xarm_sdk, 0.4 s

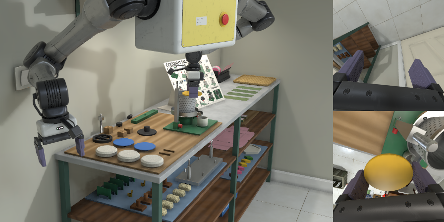R 317 -430 206, -1 0 -100, 72 -69 0, 89. L 56 447 228, -1 -9 -100, 30 95 -9, 94. Base. Camera -874 1055 668, 65 -71 -28, -74 -67 2
right.set_servo_cartesian([316.6, -430.0, 206.5, -179.8, 0.3, 46.0])
right.set_gripper_position(803)
left.set_servo_cartesian([55.8, 446.8, 228.1, -174.7, 0.8, 162.6])
left.set_gripper_position(850)
base.move(0.0, 0.0, 0.0)

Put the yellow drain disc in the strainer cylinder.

right.set_servo_cartesian([382.2, -498.4, 206.9, -180.0, 0.4, 45.9])
right.set_gripper_position(729)
left.set_servo_cartesian([55.9, 447.0, 228.1, -174.7, 0.8, 162.6])
base.move(0.0, -0.1, 0.0)
